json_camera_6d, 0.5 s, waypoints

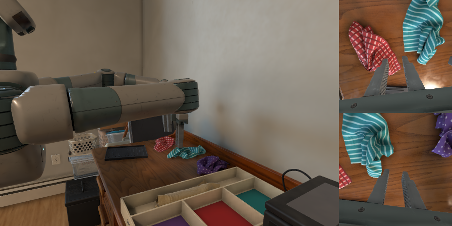R 49 157 978, -2 98 18, 21 18 -96, 30. L -9 99 1152, 7 100 3, 52 -1 -86, 32. Base. Camera 423, 2 -98 -18
{"right": {"position": [0.049, 0.157, 0.978], "rotation": [0.978, -0.022, 0.206, 0.206, 0.179, -0.962], "gripper": 0.030}, "left": {"position": [-0.009, 0.099, 1.152], "rotation": [0.852, -0.079, 0.517, 0.518, -0.013, -0.855], "gripper": 0.032}, "base": [0.000, 0.000, 0.000]}

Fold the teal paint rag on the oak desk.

{"right": {"position": [-0.002, 0.189, 1.038], "rotation": [0.990, -0.005, 0.141, 0.140, 0.180, -0.974], "gripper": 0.030}, "left": {"position": [-0.026, 0.097, 1.189], "rotation": [0.850, -0.076, 0.521, 0.514, -0.097, -0.852], "gripper": 0.032}, "base": [0.000, 0.000, 0.000]}
